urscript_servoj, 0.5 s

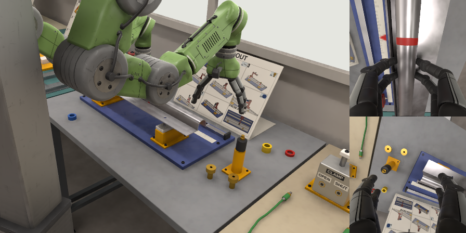R joints 20 -31 85 60 63 -151 -47, 424 -323 235, 0 0 -100, 0 100 0, 126, tips 18 -74 147, 18 74 147, -18 74 147, -18 -74 147. L joints -20 33 4 65 134 128 130, 577 11 135, 0 0 -100, -91 42 0, 33, tips 18 22 146, 18 -28 146, -18 -28 146, -18 22 146. Torso joints 843. Base. Camera -483 -514 693, 82 30 -49, 37 -93 5
servoj([0.3469, -0.5348, 1.4836, 1.0416, 1.0953, -2.6367, -0.8229]) # right
rq_move(0) # right
set_thumb([0.018, -0.074, 0.147]) # right
set_index([0.018, 0.074, 0.147]) # right
set_middle([-0.018, 0.074, 0.147]) # right
set_ring([-0.018, -0.074, 0.147]) # right
servoj([-0.3576, 0.5837, 0.0711, 1.1284, 2.3466, 2.2285, 2.2722]) # left
rq_move(187) # left
set_thumb([0.018, 0.022, 0.146]) # left
set_index([0.018, -0.028, 0.146]) # left
set_middle([-0.018, -0.028, 0.146]) # left
set_ring([-0.018, 0.022, 0.146]) # left
set_torso([0.843])
set_base([0.000, 0.000, 0.0000])

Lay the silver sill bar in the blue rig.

servoj([0.3469, -0.5374, 1.4838, 1.0447, 1.0950, -2.6362, -0.8234]) # right
servoj([-0.3575, 0.5827, 0.0758, 1.1315, 2.3386, 2.2408, 2.2647]) # left
rq_move(217) # left
set_thumb([0.018, -0.007, 0.131]) # left
set_index([0.018, 0.016, 0.124]) # left
set_middle([-0.018, 0.016, 0.124]) # left
set_ring([-0.018, -0.020, 0.123]) # left
set_base([0.000, 0.000, 0.0001])
